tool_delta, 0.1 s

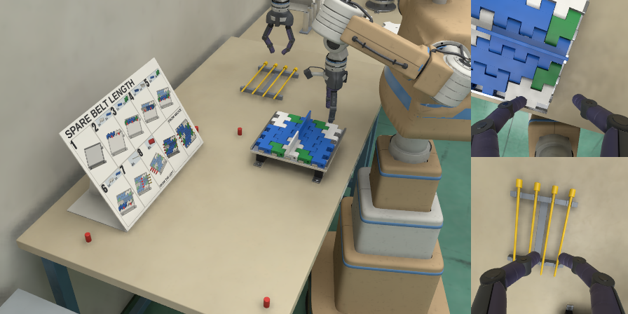R 149 828 1679, 0 100 0, 96 -1 -30, 24, tips 0 -21 146, 0 20 146. L 282 858 1331, 0 100 0, 5 0 100, 63, tips 0 40 146, 0 -39 147. Base. Camera 1830, 0 61 79, 100 0 0

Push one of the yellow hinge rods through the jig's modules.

R501502505500500501497t500503500i500498500 L502492492500502501497t500498500i500502500 B500500500
